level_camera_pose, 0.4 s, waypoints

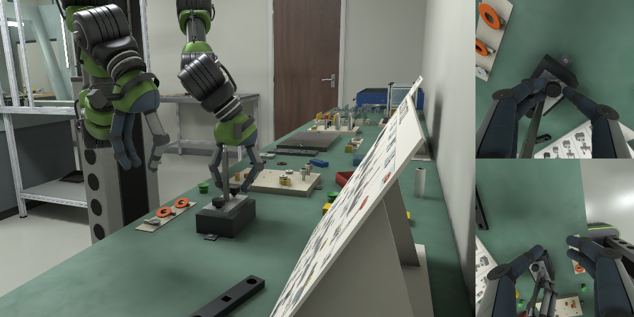R -172 152 654, 0 100 0, -83 0 55, 35, tips 0 -26 145, 12 26 147, -12 26 147. L -12 241 781, -4 99 -12, 99 5 13, 23, tips 0 21 144, 12 -20 146, -12 -20 146. Base. Camera 313, -1 23 97, 100 3 0
R457538414500600500417500555035t500500500i500500500m500500500 L497560445496599488599505513023t500500500i500500500m500500500 B500500500

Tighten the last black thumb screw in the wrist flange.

L497560445497599488598505517028t500502501i500498500m500498500
